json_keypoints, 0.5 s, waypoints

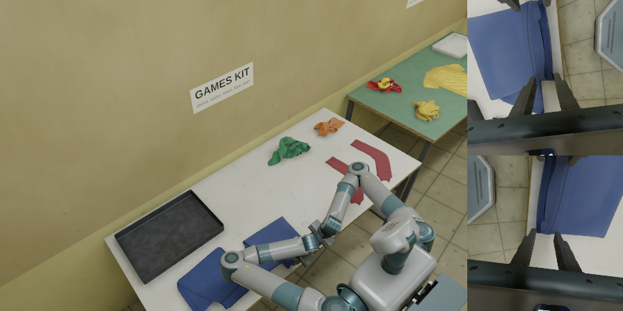R 444 -84 74, 33 0 -94, 94 0 33, 38. L 441 58 75, 33 0 -94, -94 0 -33, 38. Base. Camera -119 733 1625, 59 -41 -70, -61 -79 -6
{"right": {"points": [404.0, -83.4, 187.8, 416.0, -83.8, 64.9, 471.2, -83.6, 84.1]}, "left": {"points": [401.0, 58.1, 188.2, 413.3, 58.2, 65.3, 468.4, 58.2, 84.7]}, "base": [0.0, 0.0, 0.000]}

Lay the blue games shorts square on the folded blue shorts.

{"right": {"points": [460.8, -115.7, 256.7, 442.2, -115.5, 134.6, 500.4, -115.3, 139.7]}, "left": {"points": [459.0, 99.0, 257.5, 440.7, 98.7, 135.3, 498.8, 98.7, 140.6]}, "base": [-0.1, 0.0, 0.000]}
